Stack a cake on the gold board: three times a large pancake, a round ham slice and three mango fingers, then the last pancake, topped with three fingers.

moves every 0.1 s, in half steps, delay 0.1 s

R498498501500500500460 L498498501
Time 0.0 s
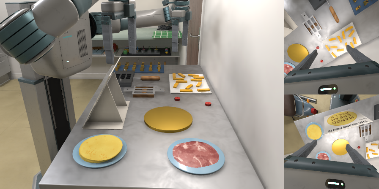C523 R484552450500600500547500588128e435522392 L546566540500600500547500589128e543536616

R492500490500500500460e489498494
R484504477500500500460e465488484
R472508453500500500482e434480471
R458512431e404474462
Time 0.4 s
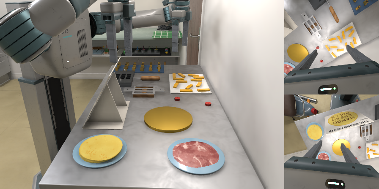C523 R483552448500600500547500588070e433522391 L546567540500600500547500588128e543535616

R446516408e377472456
R439520391e358472458
R437532386e354480462
R437546387
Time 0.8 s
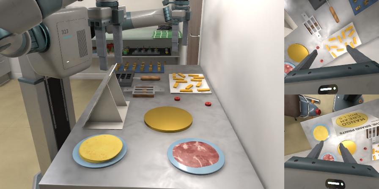C523 R475555433500600500547500588070e416517385 L546566540500600500547500588128e543536616

R446568401
R455592419e411554474
R469612441
R480626467
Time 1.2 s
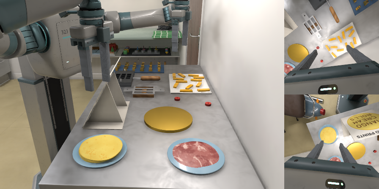C523 R467567418500600501547499588070e396521380 L546566540500600500547500588128e543536616

R489634485
R492638497
R496624500e489550494
R496598500499500498500
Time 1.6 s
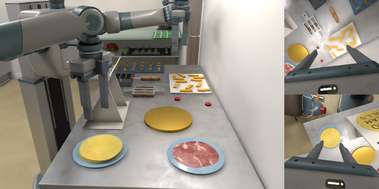C523 R465588415499600500547500588070e390530378 L546566540500600500547500588128e543536616

R496564500
hold
hold
hold
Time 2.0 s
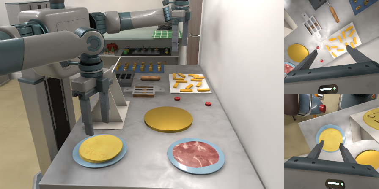C523 R465598415500600500547500588070e389535377 L546566540500600500547500588128e543536616

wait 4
R499496503
hold
hold
hold
R498512501
R499528498
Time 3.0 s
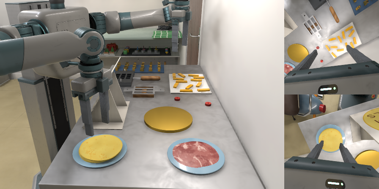C523 R465598415500600500547500588070e389535377 L546566540500600500547500588128e543536616

R500546494
R501556491
R499554492
R500548494
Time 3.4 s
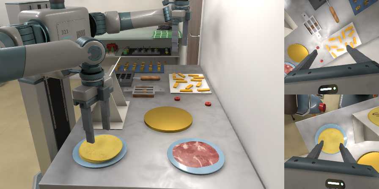C523 R465605414500600500547500588070e388538377 L546566540500600500547500588128e543536616

R498534496
R499524498
hold
hold
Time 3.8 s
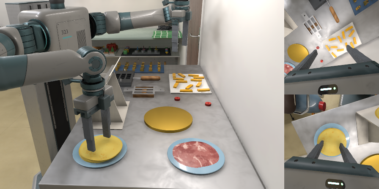C523 R465611413500600500547500588070e388541377 L546566540500600500547500588128e543536616

hold
hold
R499502503
R501504502
R501508502
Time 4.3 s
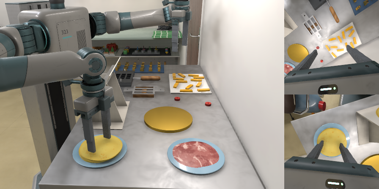C523 R465612413500600500547500588070e388541377 L546566540500600500547500588128e543536616

R501510502
R498510501
R498508501
hold
